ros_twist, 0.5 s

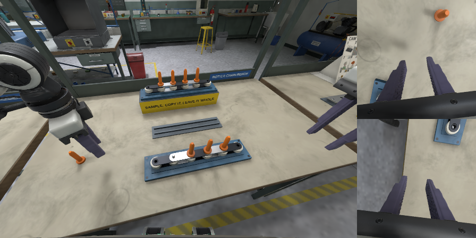R 335 -387 188, 0 0 -100, 98 20 0, 40. L 350 263 109, 0 -1 -100, 79 62 -1, 43. Base. Camera 150 0 452, 69 0 -72, 0 -100 0

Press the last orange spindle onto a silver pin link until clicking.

right_twist: {linear: {x: 0.000, y: 0.000, z: 0.000}, angular: {x: 0.00, y: 0.00, z: 0.00}}
right_gripper: {position: 0.040}
left_twist: {linear: {x: 0.006, y: 0.193, z: -0.020}, angular: {x: 0.01, y: 0.00, z: 0.35}}
left_gripper: {position: 0.038}
cmd_vel: {linear: {x: 0.000, y: 0.000}, angular: {z: 0.000}}
